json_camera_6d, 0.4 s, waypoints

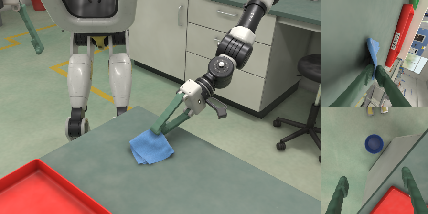R -382 -149 874, 0 84 54, 100 -2 3, 124. L -9 65 916, -72 66 -22, -27 -56 -78, 3. Camera 1408, 0 -84 -54
{"right": {"position": [-0.382, -0.149, 0.874], "rotation": [-0.035, -0.535, 0.844, 0.999, -0.017, 0.031], "gripper": 0.124}, "left": {"position": [-0.009, 0.065, 0.916], "rotation": [0.639, 0.501, -0.584, -0.272, -0.564, -0.780], "gripper": 0.003}}

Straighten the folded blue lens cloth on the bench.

{"right": {"position": [-0.382, -0.149, 0.874], "rotation": [-0.035, -0.535, 0.844, 0.999, -0.017, 0.031], "gripper": 0.124}, "left": {"position": [-0.008, 0.072, 0.935], "rotation": [0.635, 0.418, -0.649, -0.442, -0.493, -0.750], "gripper": 0.005}}
